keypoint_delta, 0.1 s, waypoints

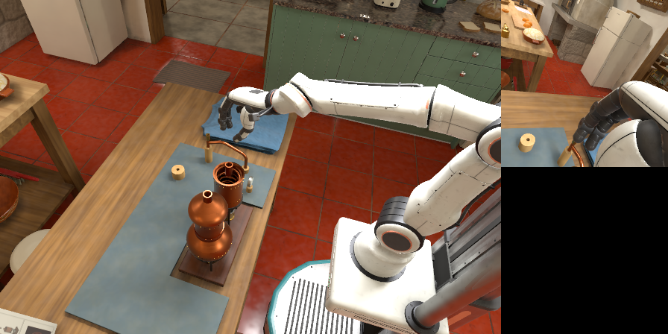R -7 682 737, -26 97 4, -58 -18 80, 34, tips 21 39 176, 33 94 178, 9 94 178, -14 57 94, -30 56 84. Base. Camera 998, 6 75 66, 100 -7 0

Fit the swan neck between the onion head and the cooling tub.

R501506509497500500500497512t500500500i500502499m500500500r500500500l500500499 B500500500
